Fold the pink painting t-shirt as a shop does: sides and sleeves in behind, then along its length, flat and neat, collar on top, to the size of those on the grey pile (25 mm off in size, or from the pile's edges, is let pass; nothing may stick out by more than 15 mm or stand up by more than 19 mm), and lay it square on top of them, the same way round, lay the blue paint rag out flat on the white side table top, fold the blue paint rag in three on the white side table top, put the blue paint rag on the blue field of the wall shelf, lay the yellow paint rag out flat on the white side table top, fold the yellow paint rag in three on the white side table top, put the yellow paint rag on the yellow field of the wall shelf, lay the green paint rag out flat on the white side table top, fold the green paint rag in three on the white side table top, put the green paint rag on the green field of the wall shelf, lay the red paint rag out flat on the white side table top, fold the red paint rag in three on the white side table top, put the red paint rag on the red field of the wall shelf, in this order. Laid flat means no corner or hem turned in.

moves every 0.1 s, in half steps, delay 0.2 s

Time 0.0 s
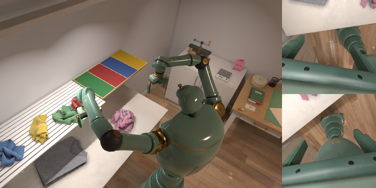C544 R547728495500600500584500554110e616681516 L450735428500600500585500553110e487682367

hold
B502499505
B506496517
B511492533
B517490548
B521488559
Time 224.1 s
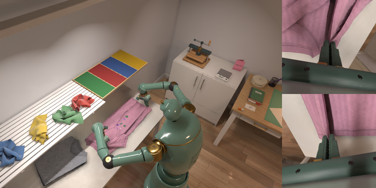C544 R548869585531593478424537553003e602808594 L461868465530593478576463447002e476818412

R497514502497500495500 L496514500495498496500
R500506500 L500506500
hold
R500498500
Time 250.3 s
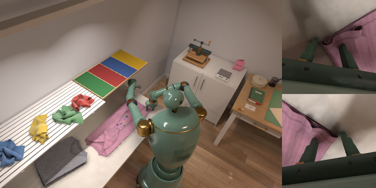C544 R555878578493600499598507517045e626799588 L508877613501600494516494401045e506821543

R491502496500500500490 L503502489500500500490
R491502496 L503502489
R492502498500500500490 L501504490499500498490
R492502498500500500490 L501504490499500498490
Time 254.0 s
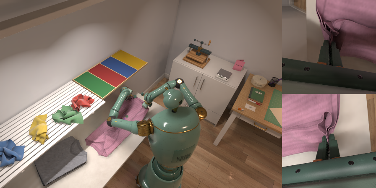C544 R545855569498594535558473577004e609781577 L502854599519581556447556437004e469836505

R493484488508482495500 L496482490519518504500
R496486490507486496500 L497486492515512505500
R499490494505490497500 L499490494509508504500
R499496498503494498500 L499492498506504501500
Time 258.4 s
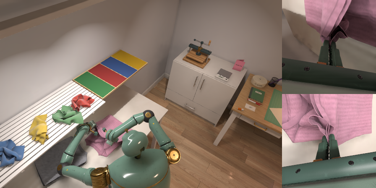C544 R475851472497591541544464582004e539778478 L433850503524572565437562454004e399837403

hold
hold
hold
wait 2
R499504494501496497500 L497504495500504500500
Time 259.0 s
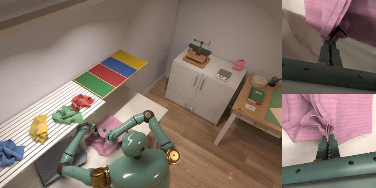C544 R476851472497591541544464582004e539778478 L433850503524572565437562454004e399837403

R495510489501492497500 L494512490500508500500
R492518484501488494500 L488518484498514501500
R491524482500484493500 L486522481498518501500
R490528480500480493500 L485526479498520501500
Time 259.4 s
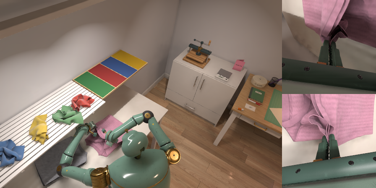C544 R475853470498591541539463584004e537780478 L432852501528573562434562457004e398838401

R489528479500480493500 L486528481498520501500
R489530479500482493500 L486530481497518502500
R490530480500482493500 L487530482498518504500
R491532482500482493500 L488532484499520503500
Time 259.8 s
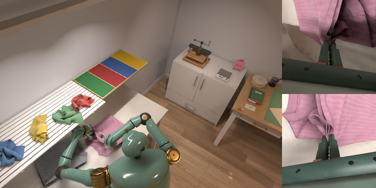C544 R472859466497591541526461588004e534784477 L429858497535574557428561466004e398839398

R492532484500482493500 L489534486498520501500
R492534484500480493500 L487536487497518502500
R492532486500482493500 L490536487497518502500
R494526490501486494500 L492526491498516501500
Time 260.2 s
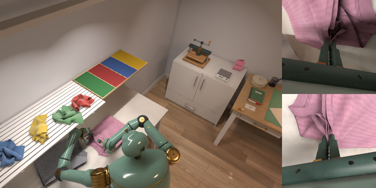C544 R470867462497591540509460591004e529791475 L426867494542576550423559476004e398841396

R496518490501490497500 L493516493498510501500
R499508494 L497508495
L501502497501502502500
hold
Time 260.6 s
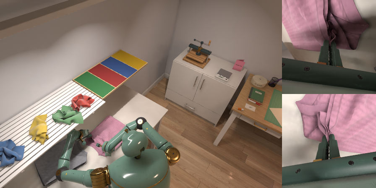C544 R469872461496591540502460591004e527794474 L424871492546577545421558482004e399842396

hold
R500500500498502501500 L500500500498496504500
R500500500497506502500 L500500500497490507500
R501500497494512506500 L500498500496482512500
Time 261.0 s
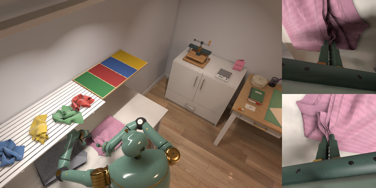C544 R469872461496591540502460592004e527794474 L424871492545577545420558482004e399842396

R500500496494516509500 L497498499493478516500
R498500497493518511500 L496500498493476516500
R498498497492518510500 L498500497493476516500
R497498495492516510500 L498500497492476517500
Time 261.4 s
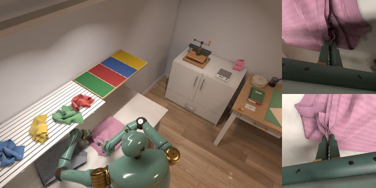C544 R469872460495593536515465592004e528795475 L424871492529583548419548466004e398840396

R498500497492516510500 L498498497492476517500
R498500497492518510500 L498500497492474517500
R498498497492518510500 L498498497492474517500
R498498497493518511500 L500498496492476517500
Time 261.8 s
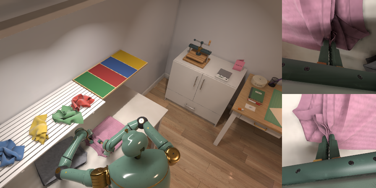C544 R468872459493595531530472591004e530795477 L423871492510588546422535449004e398838398

R500500496493518511500 L497498495492476517500
R498500497492518510500 L497498495492474517500
R495500496490518511500 L499498494492474517500
R498500497492518510500 L497498495492476517500
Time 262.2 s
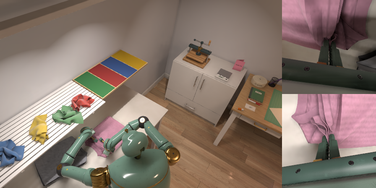C544 R468872459490595528542479588004e531795478 L423871491493590542428524435004e399837402

R498500497492518510514e510510508 L497498495493476516514
R497500495495514508506 L496498493494480513505
R495500492496508505507 L495498492496488509511
R493500488499504503500 L494500487498494504500
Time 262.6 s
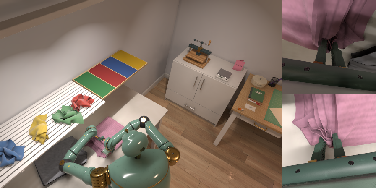C544 R466872458486596524556488582013e533797480 L422871490473590533440512421018e401836410

R492500486500502500522 L493498488500498500521
R492500486500500500500 L493500488
R492500486500500500516 L493500488500500500515
R492500486 L492500486
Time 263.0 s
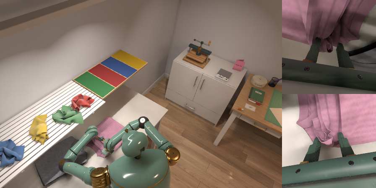C544 R465873456486596523557489581041e532797478 L421871488471590532442510419038e401835409

R492500486500500500507 L492502486500500500507
R493500488 L494500490
R497500492 L496500493
R500498496
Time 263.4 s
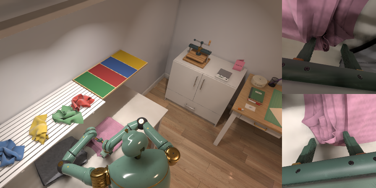C544 R463873453486596523558489581064e529797476 L419871485471590532442510419060e399835405

hold
L500498500
hold
R500498500501500502504 L500496500500500500505
R498486501 L502484499
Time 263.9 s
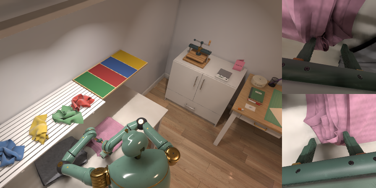C544 R463873452486596523558489581064e528797476 L418871485471590532442510419060e399835405

R499474503500500500503 L503474501500500500505
R498468501 L503470501
R499468498499500503504 L501468502498500501505
R500468500 L501468502
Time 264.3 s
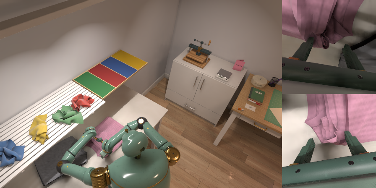C544 R462869453485596523558489581071e529794476 L419868485471590532442510419070e398833406

R500470500 L503472501
R500480500 L502482499
hold
hold
